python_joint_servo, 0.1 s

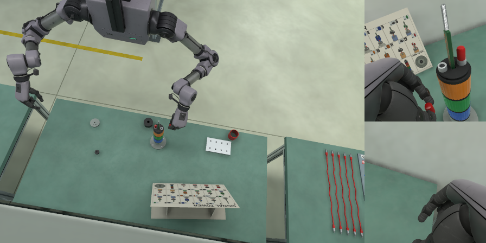R joints 1 55 130 51 -75 48, 466 -352 282, 0 33 -95, 99 -13 -4, 15, tips 15 26 125, 22 68 126, 5 43 74, -11 40 66, -27 37 59. L joints -16 48 133 37 -66 45, 417 331 198, 1 -31 -95, -99 -11 2, 0, tips 14 -35 125, 21 -58 126, 5 -43 69, -12 -41 61, -27 -39 55. Torso joints 481. Base. Camera 955 352 1452, -42 3 -91, -15 98 10
right.servo_j([0.024, 0.968, 2.266, 0.897, -1.317, 0.846])
right.gripper.move(0.015)
right.move_thumb(0.015, 0.026, 0.125)
right.move_index(0.022, 0.068, 0.126)
right.move_middle(0.005, 0.043, 0.074)
right.move_ring(-0.011, 0.040, 0.066)
right.move_little(-0.027, 0.037, 0.059)
left.servo_j([-0.272, 0.846, 2.324, 0.651, -1.149, 0.789])
left.gripper.move(0.000)
left.move_thumb(0.014, -0.035, 0.125)
left.move_index(0.021, -0.058, 0.126)
left.move_middle(0.005, -0.043, 0.069)
left.move_ring(-0.012, -0.041, 0.061)
left.move_little(-0.027, -0.039, 0.055)
torso.move(0.481)
base.move(0.000, 0.000, 0.000)

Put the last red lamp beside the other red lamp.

right.servo_j([0.024, 0.970, 2.266, 0.899, -1.316, 0.846])
right.move_thumb(0.015, 0.025, 0.125)
right.move_index(0.022, 0.067, 0.126)
right.move_ring(-0.011, 0.040, 0.065)
left.servo_j([-0.098, 0.824, 2.332, 0.728, -1.314, 0.780])
left.move_thumb(0.016, -0.042, 0.123)
left.move_index(0.021, -0.052, 0.124)
left.move_ring(-0.011, -0.041, 0.061)
